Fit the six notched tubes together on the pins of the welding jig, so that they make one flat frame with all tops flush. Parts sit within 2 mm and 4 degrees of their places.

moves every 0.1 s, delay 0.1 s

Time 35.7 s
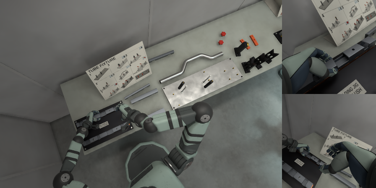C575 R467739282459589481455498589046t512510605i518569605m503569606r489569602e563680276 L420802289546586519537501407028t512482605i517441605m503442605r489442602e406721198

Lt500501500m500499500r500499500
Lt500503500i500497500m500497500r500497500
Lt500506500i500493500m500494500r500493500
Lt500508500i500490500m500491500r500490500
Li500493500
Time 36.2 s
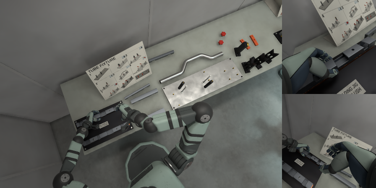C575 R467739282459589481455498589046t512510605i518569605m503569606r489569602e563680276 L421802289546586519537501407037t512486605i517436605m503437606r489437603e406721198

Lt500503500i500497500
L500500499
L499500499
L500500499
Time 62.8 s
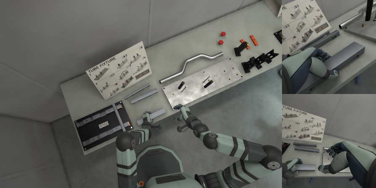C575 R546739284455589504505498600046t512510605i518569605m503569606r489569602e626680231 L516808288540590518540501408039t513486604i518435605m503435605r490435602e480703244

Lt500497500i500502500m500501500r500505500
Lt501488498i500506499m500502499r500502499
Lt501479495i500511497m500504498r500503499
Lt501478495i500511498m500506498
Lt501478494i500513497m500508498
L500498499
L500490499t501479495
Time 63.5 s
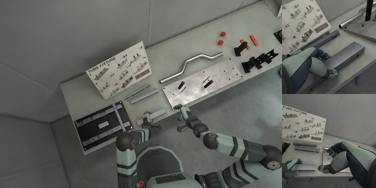C575 R546739284455589504505498600046t512510605i518569605m503569606r489569602e626680231 L516809288540590518540501408035t513484604i518437605m503437605r489437602e480703244

L499480499
L498467499500496500500
L495459498500490500500
L487460497501485500500
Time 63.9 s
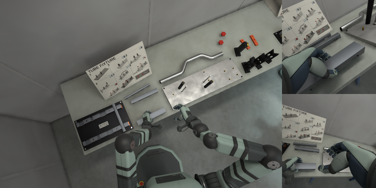C575 R546739285455589504505498600046t512510605i518569605m503569606r489569602e626680231 L515799288539590519544500410035t513485604i518437605m503437605r489438602e480694239

L479467495500483500500
L471476494500482500500
L465484493500481500500e495490492
L462491492500481500500
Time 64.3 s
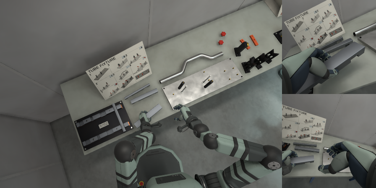C575 R546739284455589504505498600046t512510605i518569605m503569606r489569602e626680231 L506787287533590529565500424035t513485604i518437605m503437605r489438602e480686234

L462494493500481500500
L462497492500481501500
L463498492500482501500
L463498492500482500500
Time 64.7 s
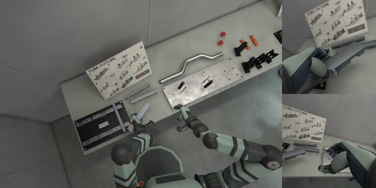C575 R546739284455589504505498600046t512510605i518569605m503569606r489569602e626680232 L489786284524590536583500444035t513485604i518437605m503437605r489438602e478684232

L462498493500481500500
L462499492500481501500
L462499492500481501500
L462498493500481500500
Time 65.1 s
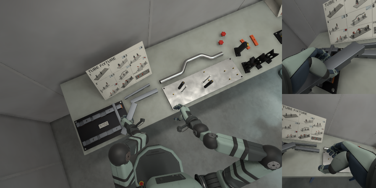C575 R546739284455589504505498600046t512510605i518569605m503569606r489569602e626680232 L473786282513590541595500469035t513485604i518437605m503437605r489438602e475685232

L462498493500481500500
L463499492500482500500
L463499492500482501500
L463499493499481501500
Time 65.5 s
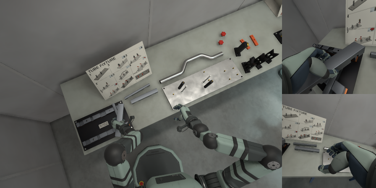C575 R546739284455589504505498600046t512510605i518569605m503569606r489569602e626679232 L457786279502590544600500496035t513485604i518437605m503437605r489438602e469686232

L464500493499481500500e484509502
L466502494500483500500
L469504494500485500500
L476506495500487501500
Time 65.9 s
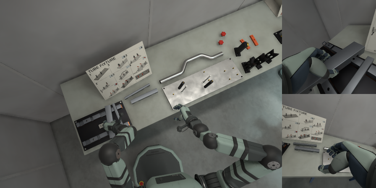C575 R546739284455589504505498600046t512510605i518569605m503569606r489569602e626679232 L441787277491590542598500522035t513485604i518437605m503437605r489438602e463689232

L484508496500490501500t502478494i499512498m501506498
L492508497500494500500
L498506498500497500500
L500503499
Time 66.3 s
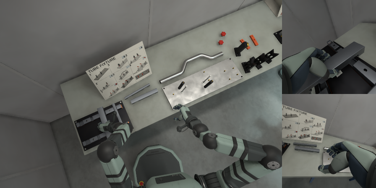C575 R546739284455589504505498600046t512510605i518569605m503569606r489569602e626679232 L435791276485591540594500534035t513484604i517437605m503437605r489438602e462693235

hold
hold
L501498498
L501499498
L502501499501499500500
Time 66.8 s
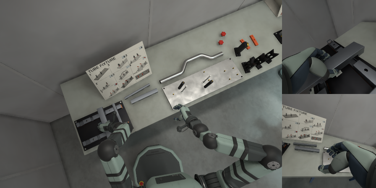C575 R546739284455589504505498600046t512510605i518569605m503569606r489569602e626679231 L435792276485591540594501534035t513484604i517437605m503437605r489438602e462694235

L502504499502499500500
L502506500502499500500
L502506500502499500500
L502504500
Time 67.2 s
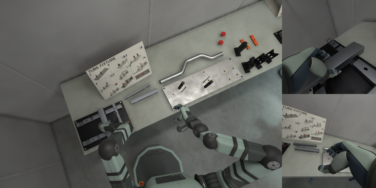C575 R546739284455589504505498600046t512510605i518569605m503569606r489569602e626679232 L436794276484590541593500536035t513484604i517437605m503437605r489438602e463696237

L501503499
L500503498
L500505498
L500507498
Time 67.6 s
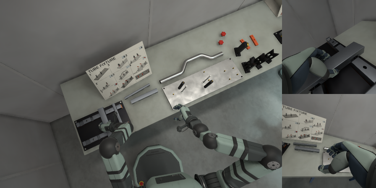C575 R546739284455589504505498600046t512510605i518569605m503569606r489569602e626679232 L436797276484589542593500536035t514484604i517437605m503437605r489438602e463698238

L501507498t500479494
L501506499
L500504499
L500502498
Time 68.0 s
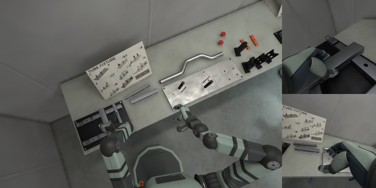C575 R546739284455589504505498600046t512510605i518569605m503569606r489569602e626679232 L436800276484589542593500536035t513484604i517436605m504437605r489438602e463701239

hold
hold
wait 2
L501501498
L500503498
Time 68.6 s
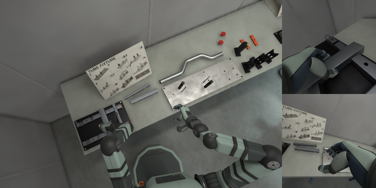C575 R546739284455589504505498600046t512510605i518569605m503569606r489569602e626679231 L436801276484589542593500536035t513484604i517436605m504437605r489438602e463701240

L500505499
L500505499t499484496i500510498m500505499
Lt500494500i500503500m500502500r500501500
Lt501500500i500499500m500499500r500499500
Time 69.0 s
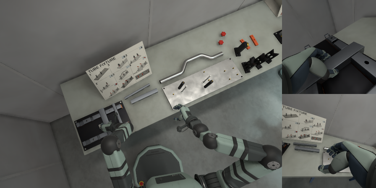C575 R546739284455589504505498600046t512510605i518569605m503569606r489569602e626679231 L436803276484589542593500536035t513484604i517437605m503437605r489438602e463703240

hold
L501499499t500500499i500499500m500499500r500499500
Lt500501500i500499500m500499500r500499500
Lt500503500i500497500m500497500r500497500
Lt499507500i500493500m500493500r500493500
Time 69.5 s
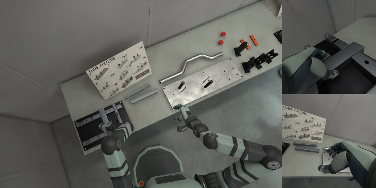C575 R546739284455589504505498600046t512510605i518569605m503569606r489569602e626679232 L436803276484589542593500536041t514487604i517434606m503434605r489435602e463703240

Lt499509500i500492500m500491500r500490500
Lt499507500m500494500r500493500
Lt500503500i500498500
L500497499t500494500i500502500m500504500r500504500
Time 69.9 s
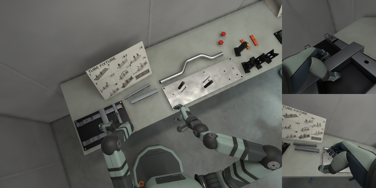C575 R546739284455589504505498600046t512510605i518569605m503569606r489569602e626679232 L436803276484589542593500536056t513495604i517426606m503426605r489427602e463703240

L500488499t500490500i500506500m500507500r500508500
L502480501500502500500t500489500i500509500m500510500r500510500
L507474507500508500500t500496500i500510500m500505500r500505500
L514473514501514500500t500497500i500504500m500505500r500505500
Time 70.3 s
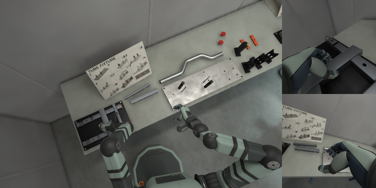C575 R546739284455589504505498600046t512510605i518569605m503569606r489569602e626679232 L437796278486589543595500532038t513485604i517435606m503435605r489435603e463697237

L520481522501518501500t500501500i500502500m500501500r500501500
L524490527501520501500t500495499i500503499m500502499r500502499
L526495530501520500500t500499500i500502500m500502500r500501500
L526497530501520500500t500498500i500503500m500501500
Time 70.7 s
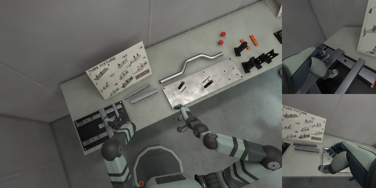C575 R546739284455589504505498600046t512510605i518569605m503569606r489569602e626679232 L447790289498589546600500504032t513483604i517439605m503438605r489438602e467693236

L526498529501519500500t500491499i500506499m500503500
L526499528501520500500t500499500i501500500m500501500
L526500529501520500500i500498500
L525500530501520500500
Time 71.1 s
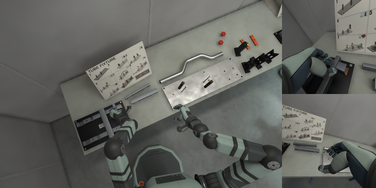C575 R546739284455589504505498600046t512510605i518569605m503569606r489569602e626679232 L458790302510588546597501476028t513480604i518440605m503439605r489438602e469694237

L526500530500520500500
L526499530501520500500
L526499529501519500500
L526499529501519499500
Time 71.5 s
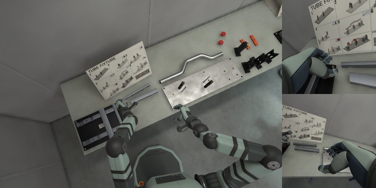C575 R546739284455589504505498600046t512510605i518569605m503569606r489569602e626679232 L470790315522588541586502449030t513482604i517439605m503439605r489438602e471696239

L526499530501520499500
L525501530501520500500
L525503530501520500500
L525506528500520500500
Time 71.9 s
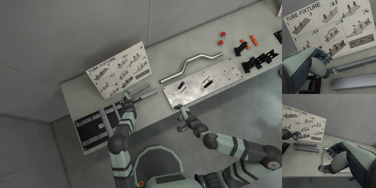C575 R546739284455589504505498600046t512510605i518569605m503569606r489569602e626679232 L481791328534588534568502427030t513482604i517439605m503439605r489438602e472702242

L522510525500518499500
L518513520501515499500
L510513511501511500500
L504510503500507500500
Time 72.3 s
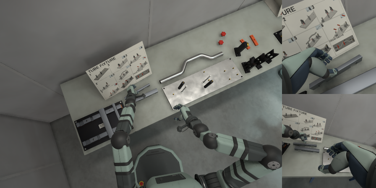C575 R546739285455589504505498600046t512510605i518569605m503569606r489569602e626679231 L489796337541588525550502413030t513482604i517439605m503439605r489438602e473712246

hold
hold
L499499499501500500500
hold
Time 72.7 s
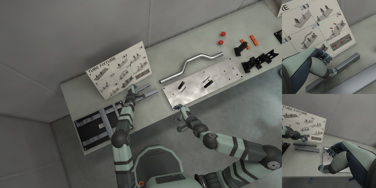C575 R546739284455589504505498600046t512510605i518569605m503569606r489569602e626679231 L489797337541588524548502412030t513482604i517439605m503439605r489438602e473713246

hold
L500505499500500499500
L500512499499500499500
L500520498
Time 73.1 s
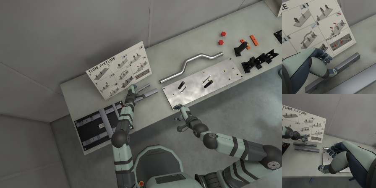C575 R546739284455589504505498600046t512510605i518569605m503569606r489569602e626679231 L489800337542588524548501412030t513482604i517439605m503439605r489438602e472716247

L500522499499499499500t500499500i500502500m500501500r500503500
L500519498t500496500i500505500m500505500r500506500
L500511499
L500504499i500505500m500505500r500506500
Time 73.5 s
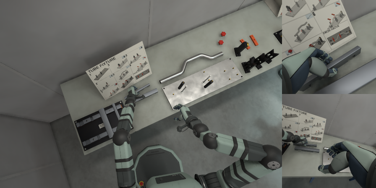C575 R546739285455589504505498600046t512510605i518569605m503569606r489569602e626679231 L489808337543587523548500412024t513479604i517443605m503443605r489443603e473722248

Lt500497500i500505500m500505500r500506500
L499499498t500497500i500505500m500505500r500506500
Lt500497500i500505500m500505500r500506500
Lt500497500i500505500m500505500r500506500
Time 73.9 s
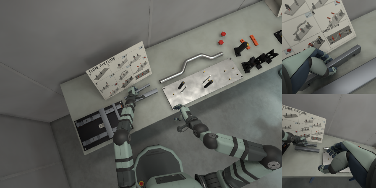C575 R546739284455589504505498600046t512510605i518569605m503569606r489569602e626679231 L489808337543587524548500413015t513476604i517448605m503449605r489450603e473722248

Lt500497500i500505500m500505500r500506499
Lt500501500i500506500m500505500r500500499
Lt500496499i500502499m500500499r501502499
Lt501488497i500505498m500501499
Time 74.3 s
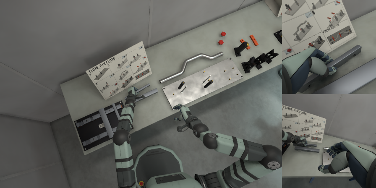C575 R546739284455589504505498600046t512510605i518569605m503569606r489569602e626679231 L489808337543587524548500413013t513477605i518452606m503452606r489452602e473722248

Lt501481494i500507496m500502498
Lm500503498r500502499
Lt501482494i499510496m500505498r500503499
L500498499
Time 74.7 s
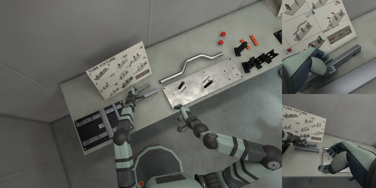C575 R546739284455589504505498600046t512510605i518569605m503569606r489569602e626679231 L489808337543587524548500412010t513474604i518451605m503451605r490453602e473722248

L500490499t501484495
L499479499
L497464497501495500500
L494454492501490500500
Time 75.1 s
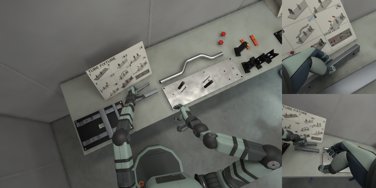C575 R546739285455589504505498600046t512510605i518569605m503569606r489569602e626679231 L489801337542587525551500414010t513474604i517451605m503452605r489453602e473716247

L485455483500485500500
L474466473499482500500
L467479467500481500500
L463488464500481500500
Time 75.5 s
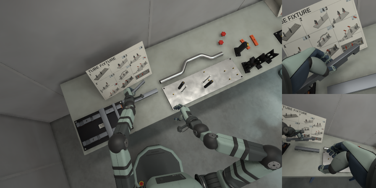C575 R546739284455589504505498600046t512510605i518569605m503569606r489569602e627679231 L479786327535587534570500428010t514474604i517451605m503452605r489453602e470699240

L462495463500481500500
L463498462499480500500
L463499462499480501500
L463499463500480501500
